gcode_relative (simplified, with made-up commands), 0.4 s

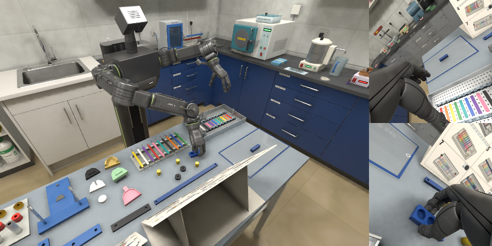R 638 -84 17, 0 -1 -100, 90 -43 0, 26, tips 13 19 105, 20 57 106, 5 57 106, -8 34 56, -18 33 50. L 539 181 228, 0 0 -100, -100 0 0, 81, tips 13 10 103, 18 -89 104, 3 -90 105, -11 -90 102, -24 -88 86. Base. Camera 1005 -582 647, -55 59 -60, 73 68 0

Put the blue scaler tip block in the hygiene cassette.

T1 G91 G1 X0.0 Y0.0 Z0.0 A0.0 B0.0 C0.0 S8.5
T1 M100 (thumb) 0.8 12.6 -4.3
T1 M100 (index) -0.6 -3.0 -2.6
T1 M100 (middle) 0.0 -3.5 -2.4
T1 M100 (ring) 0.0 0.0 -2.1
T1 M100 (little) 0.8 0.5 -1.6
